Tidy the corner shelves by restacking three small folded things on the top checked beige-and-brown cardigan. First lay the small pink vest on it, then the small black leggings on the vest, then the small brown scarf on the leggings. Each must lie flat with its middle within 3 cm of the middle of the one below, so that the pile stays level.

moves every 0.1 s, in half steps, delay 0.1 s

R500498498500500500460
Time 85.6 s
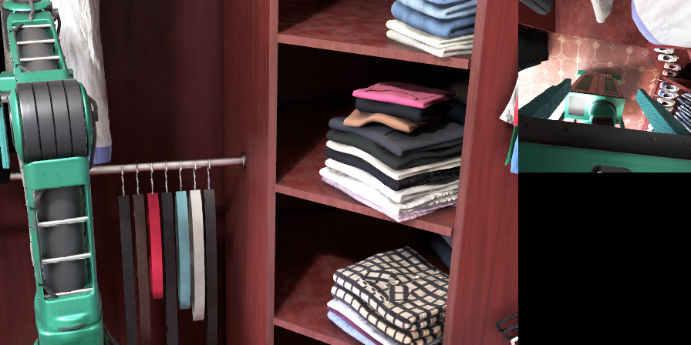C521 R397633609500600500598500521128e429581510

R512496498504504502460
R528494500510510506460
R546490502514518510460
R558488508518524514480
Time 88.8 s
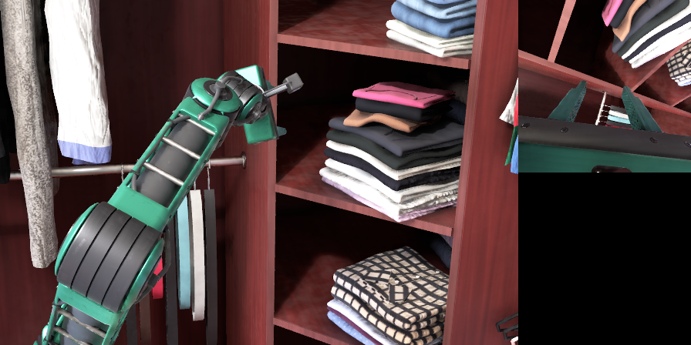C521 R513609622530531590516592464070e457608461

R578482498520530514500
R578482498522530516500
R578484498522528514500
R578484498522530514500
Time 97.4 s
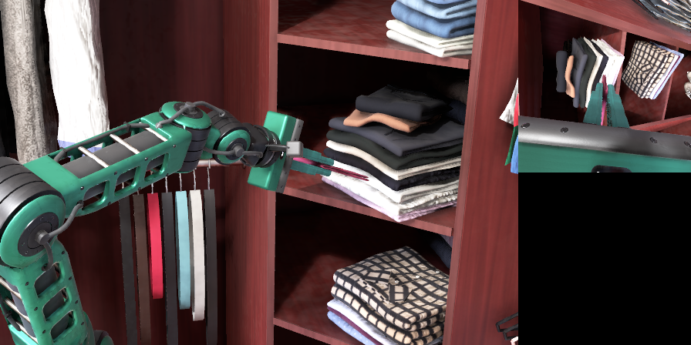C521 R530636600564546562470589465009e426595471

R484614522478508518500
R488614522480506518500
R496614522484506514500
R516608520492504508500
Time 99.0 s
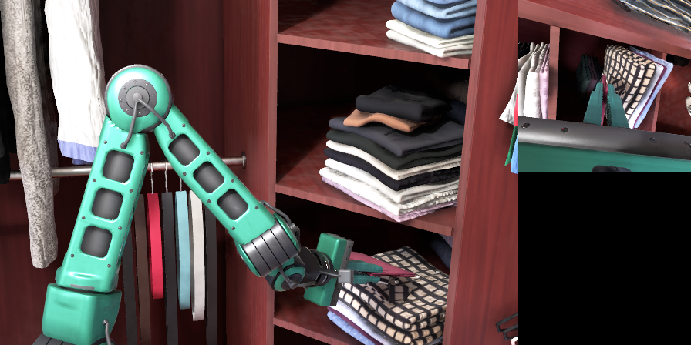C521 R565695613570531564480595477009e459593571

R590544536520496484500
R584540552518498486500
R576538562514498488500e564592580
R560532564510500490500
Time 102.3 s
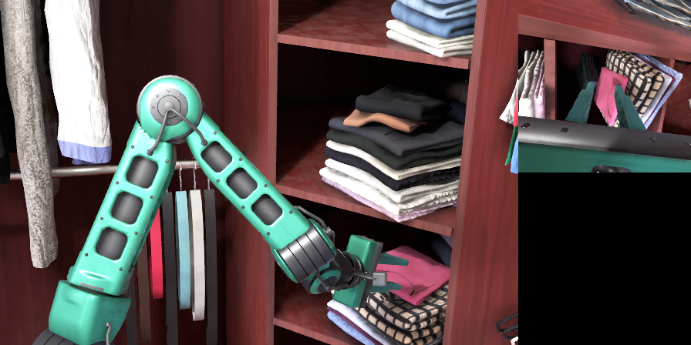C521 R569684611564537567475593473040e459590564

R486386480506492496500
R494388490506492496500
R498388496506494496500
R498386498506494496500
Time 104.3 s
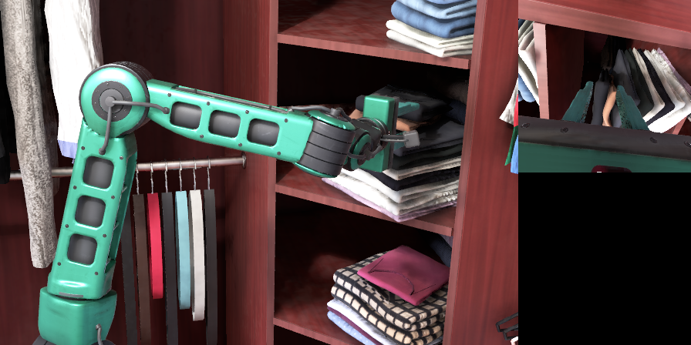C521 R572613621553511584495599491046e446583547

hold
R504500498
hold
hold
R512500512502500500503
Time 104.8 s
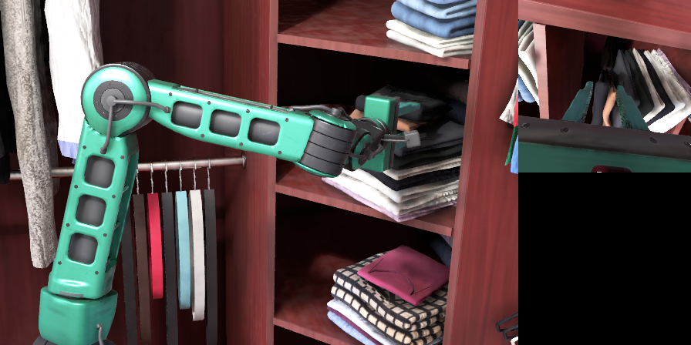C521 R572613621553511584495599491046e447583548

R520502526
R526504538
R526500536500500500500
R526502536500500500495
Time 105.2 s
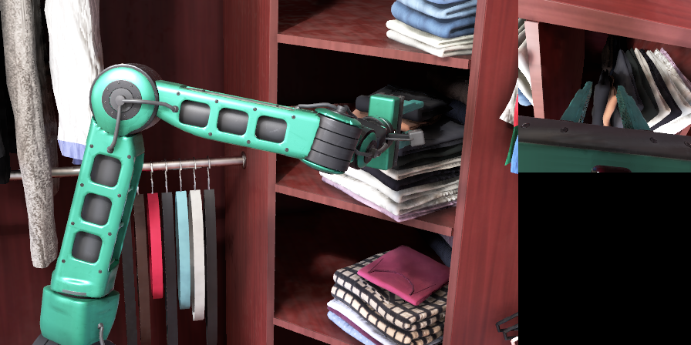C521 R577614629553510584494599491049e451585554

R524502532
R522502534
R520504534500500500505
R520502532
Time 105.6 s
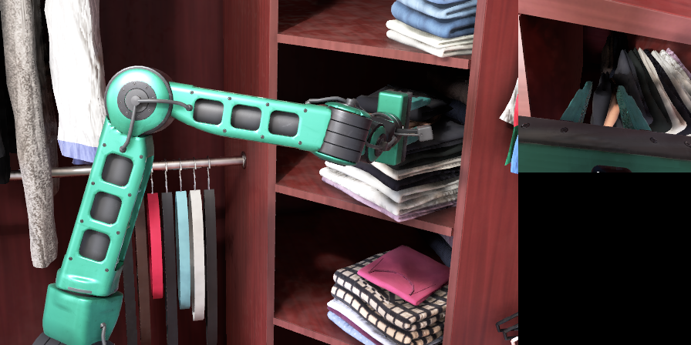C521 R581615637553511584494599491044e455587559

R518502524
R512500516
hold
hold
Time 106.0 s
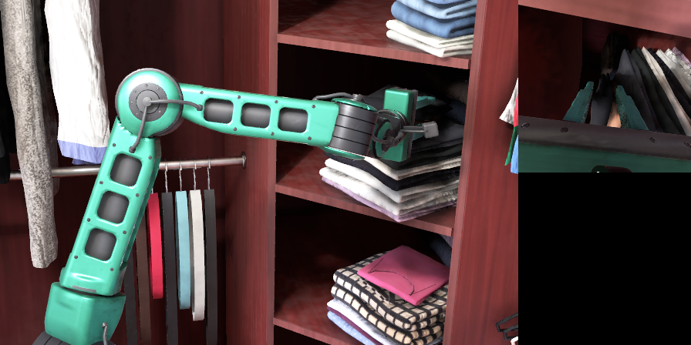C521 R584615641553510584494599491044e457589562

R502500496500500500460
R502500496500500500460
R502500498500500500460
hold
R500498498502500500490
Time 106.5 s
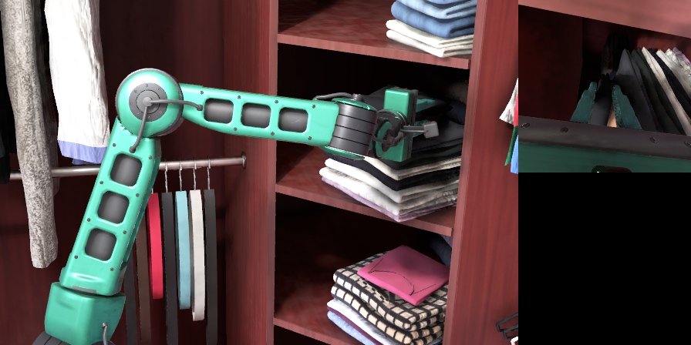C521 R584616641553511584495599491025e457589562

R502496496502500500490
R502498496500500500490
R502498496500500500490
R500498498502500500490
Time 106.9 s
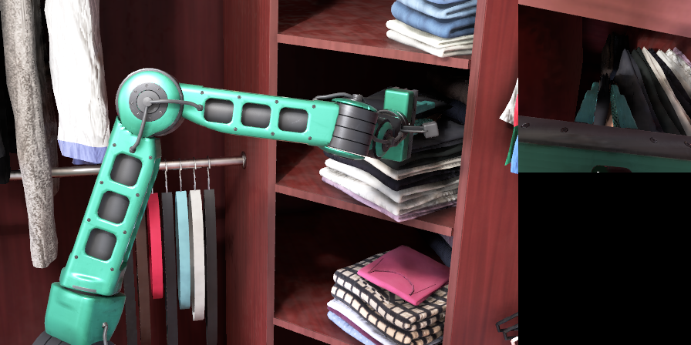C521 R584616640553511584495599491022e457589562

R502498498502500500490
R502498498502500500490
hold
hold
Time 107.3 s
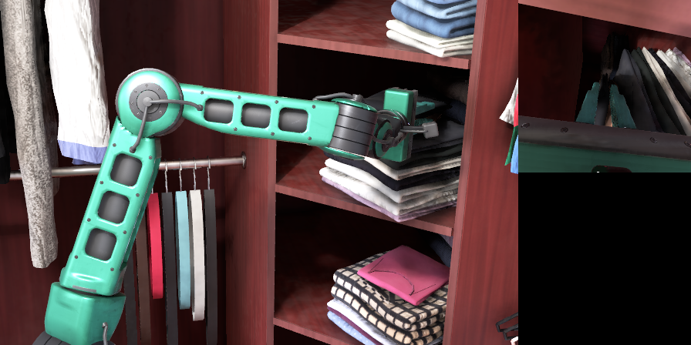C521 R584615641553510584495599491021e457589562

hold
hold
R500496496
hold
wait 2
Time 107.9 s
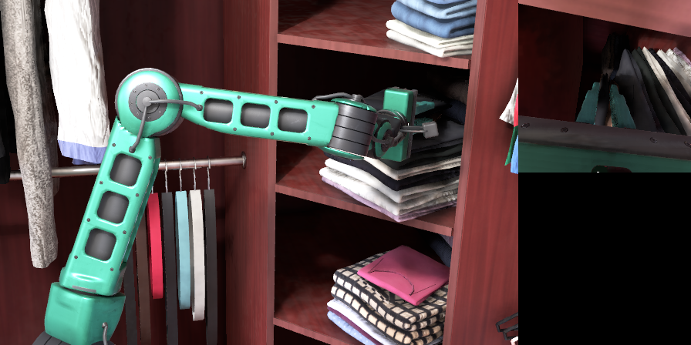C521 R583615640553510584495599491021e457589562

R488484474504500498500
R472474450508500496500
R454472422
R444482410
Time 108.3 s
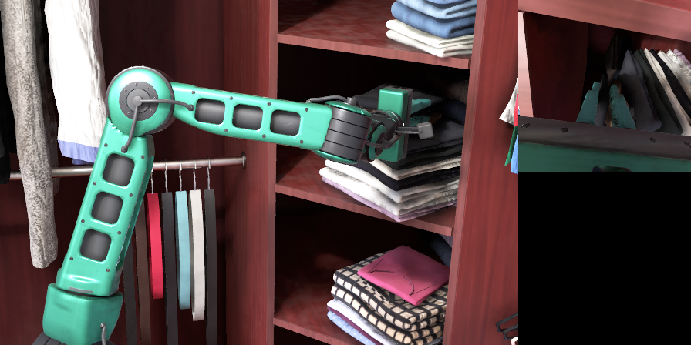C521 R578612632554506584497600494021e452585554

R440484400
R442490402498498502500
R442492402
R442490400496502504500
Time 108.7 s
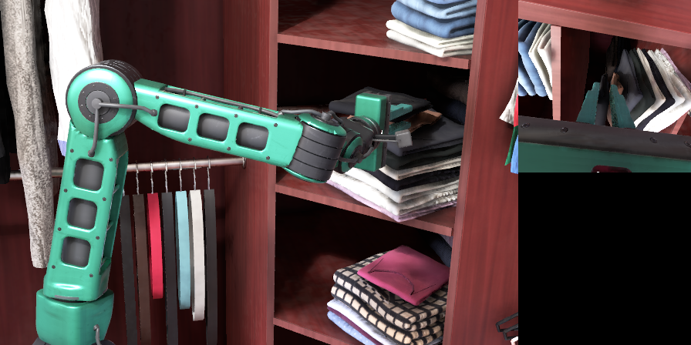C521 R565609611553507584497600494021e440580537

R440494400494504506500
R440498400492506508500
R438508404490508510500
R440520408486510512500
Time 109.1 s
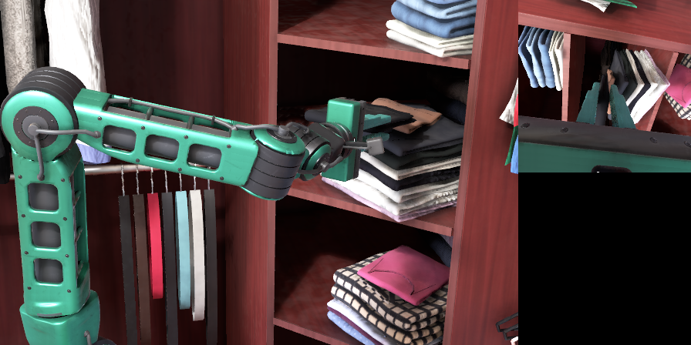C521 R552609591556515581492599488021e421581509

R448548422484512514500
R462576442482512516500
R476600466482510516500
R490612482482508516500
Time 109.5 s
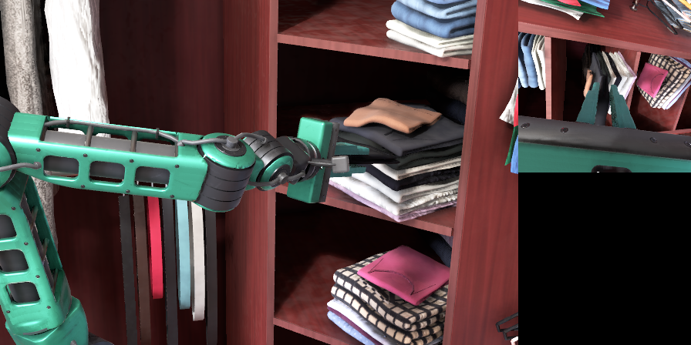C521 R542624579561530574481595476021e407585497

R500618496482506516500
R502620502484506516500
R506620506486506516500
R508618508486506514500
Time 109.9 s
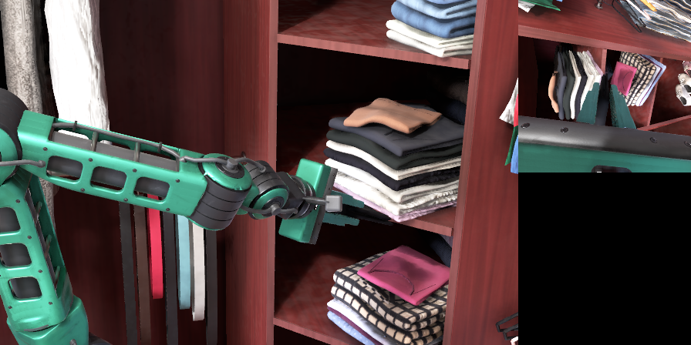C521 R542650579560546566469589466021e411583503

R516612516490504510500
R526606530496502506500
R540594542504502502500
R548576552508500496500
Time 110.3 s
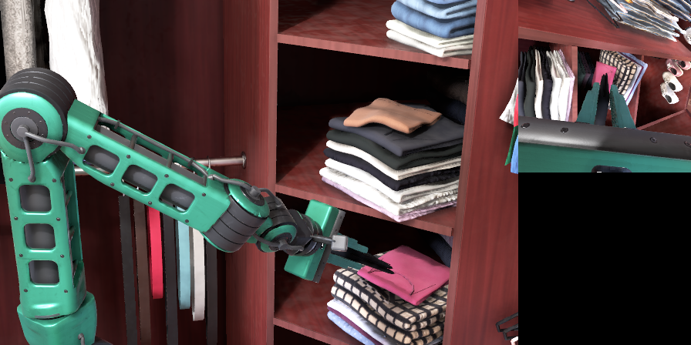C521 R549674587559550563465587464021e427579521

R560566562514498492500e631514637
R564550566520498488500e640530617
R574548570524498486500e654548609
R572546576524496484500
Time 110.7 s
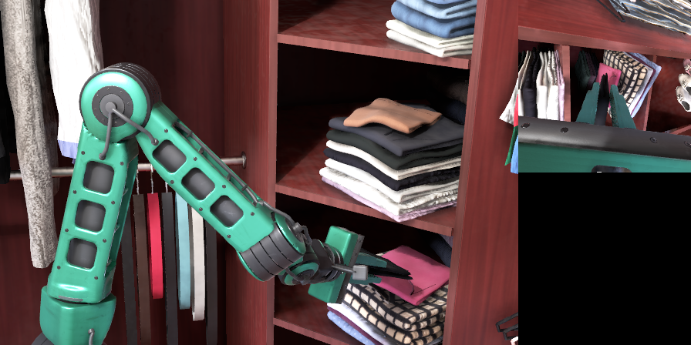C521 R561685600561539569471592474021e457585546

R570538574524498486500
R572538578522498488500
R572538580520498488500
R568534580516500490500
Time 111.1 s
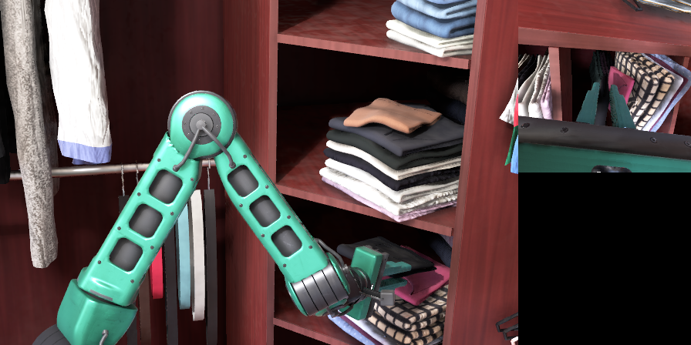C521 R578695619563521574481597489021e483601561

R562532574514500494500
R554528568512500496500
R538528546
R522532528504500498500
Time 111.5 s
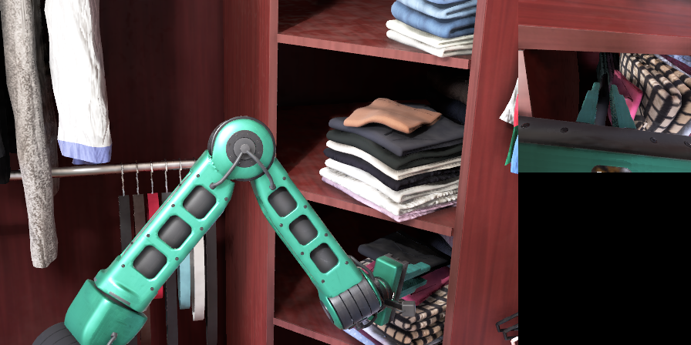C521 R587701630564515575483598495021e494613570

R506518510
R502506504
hold
hold
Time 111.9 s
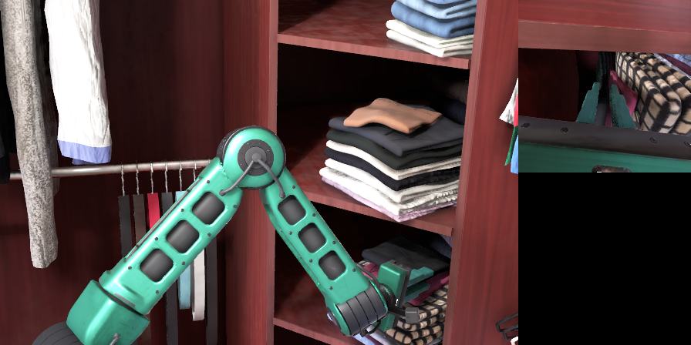C521 R588704632564514575483598496021e496616572

hold
hold
hold
hold
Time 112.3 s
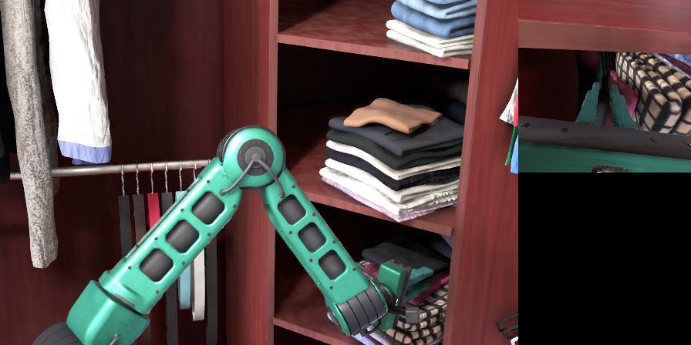C521 R588704632564514575483598496021e496616572

R498498498
hold
hold
hold
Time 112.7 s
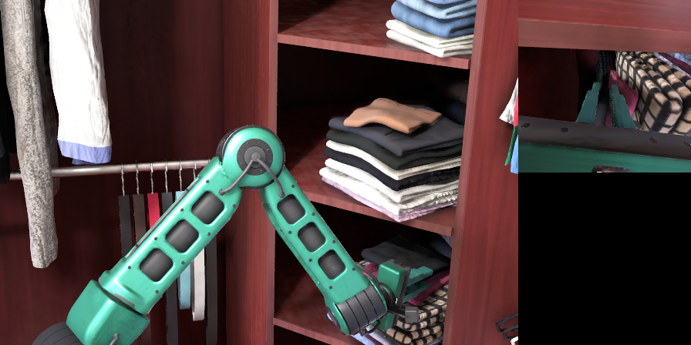C521 R588704632564514575483598496021e496615572

R502500496500500500524
hold
hold
R500498498502500500500
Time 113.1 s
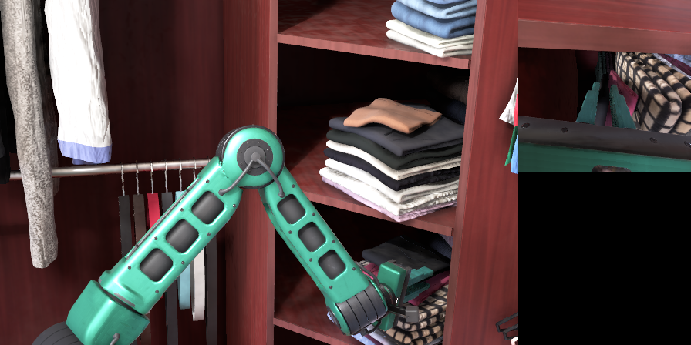C521 R588704632564514575483599496045e496615572

hold
hold
R498500498496498496500
R496500498486496484500
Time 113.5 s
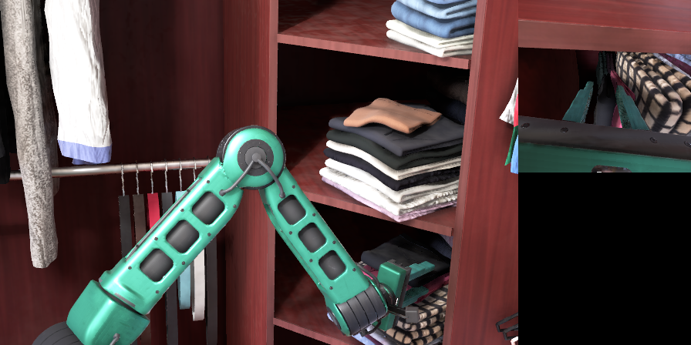C521 R588704632564514576484599495045e496616572

R496500500478496474505
R496496502476496470500
R496492502476494470510
R494492502474494470500
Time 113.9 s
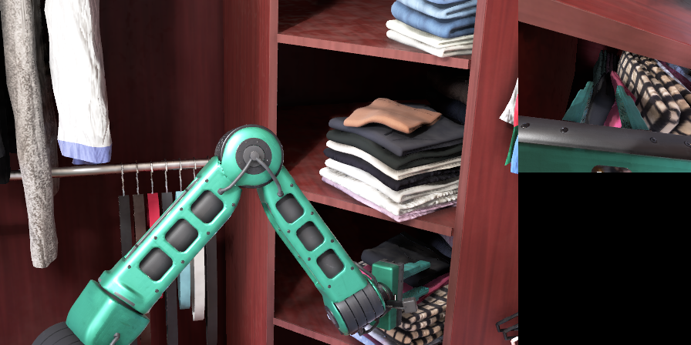C521 R587703633564513576508597476054e495616573

R494494502474494470515
R494494502474494470500
R498496500474496472500
R500500498476496472500
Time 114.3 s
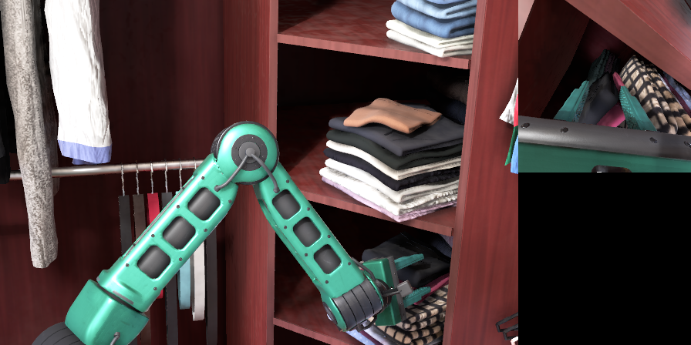C521 R586702634564514575527588461060e493615575

R502502490480496476500
R508504472488498488500
R506500460498500502500e502504504
R494496458502502512500
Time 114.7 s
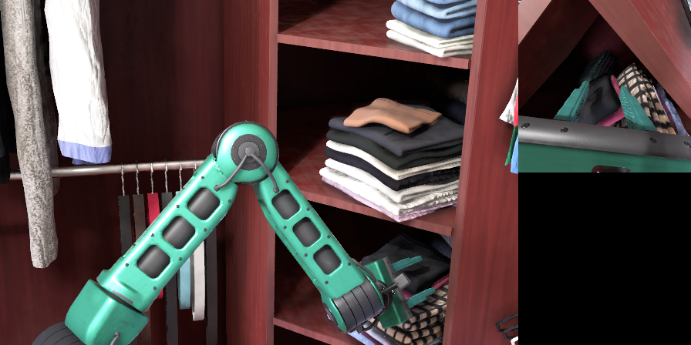C521 R587703629564515575536581453060e494615574

R476494462504502522500
R464488458506504528500
R458484454508506534500
R450474458510508536500
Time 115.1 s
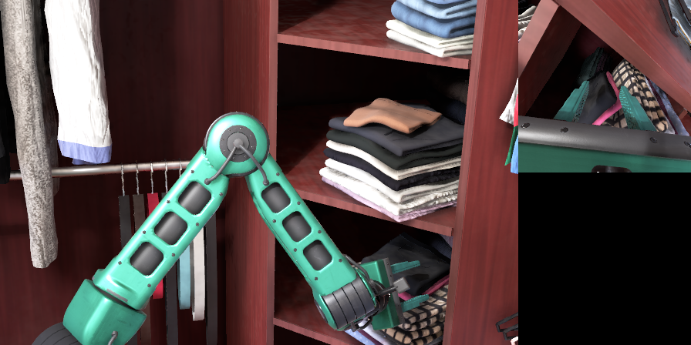C521 R579700620563525574515589457060e487607569

R446464466510508536500
R446454474512508534500
R444444478514510532500
R440428482514510530500
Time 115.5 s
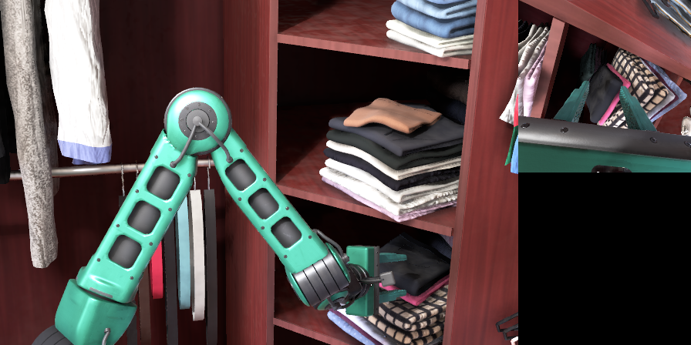C521 R568691616561532572493593464060e470593560

R442420488512506524484
R446408496512504518500
R452402506510502510500
R458398512508500502500
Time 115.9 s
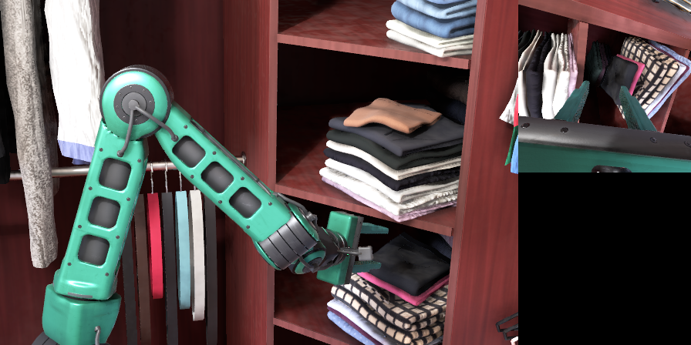C521 R557673615559534573479594473044e447582545

R464396516506500498500
R466396518506498496500
R466394520506498494500
R466396520506498494500
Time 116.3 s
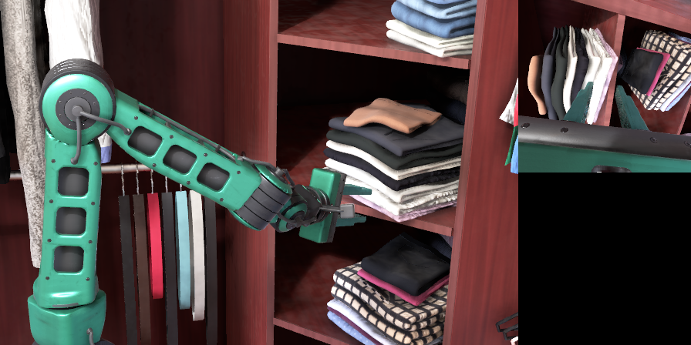C521 R549651619559529575482596477044e431579527

R466396524506498496500
R470404536506498496500
R468412554508498494500
R472428570508498494500
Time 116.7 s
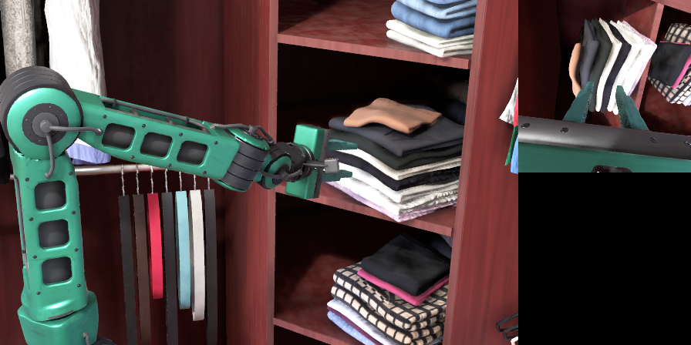C521 R542631628559523577486597482044e422580516

R480448578506498496500
R486468570504498496500
R492484546
R498494524
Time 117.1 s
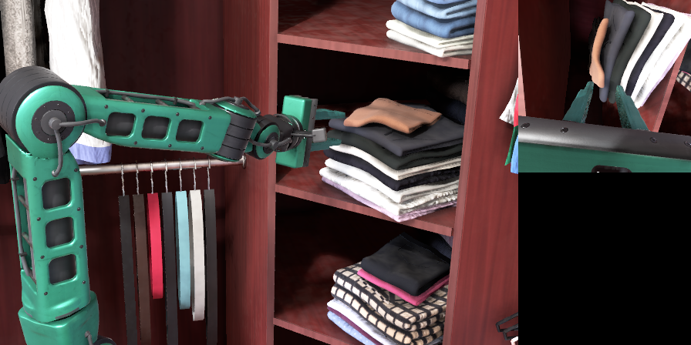C521 R538623642558520579488598484044e424580519

hold
R502498496
hold
hold
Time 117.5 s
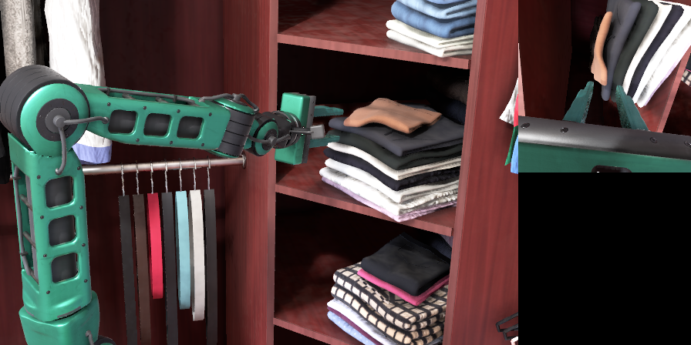C521 R538623643558520579488598484044e424579519

hold
R504500496
hold
hold
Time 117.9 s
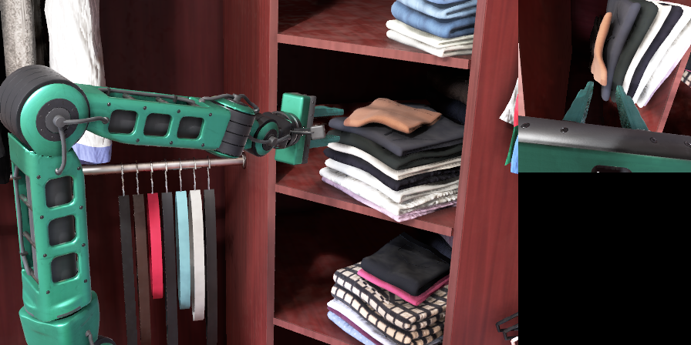C521 R538623643558520579488598484044e424579519

hold
R512500514
R524500530
R532500542
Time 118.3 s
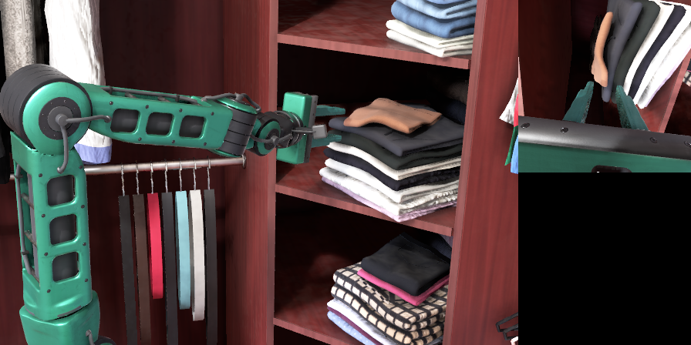C521 R541623646558520579488598484044e426579523

R530496538502500500500
R524494530500498500500
R516486516
R510474506498498502500
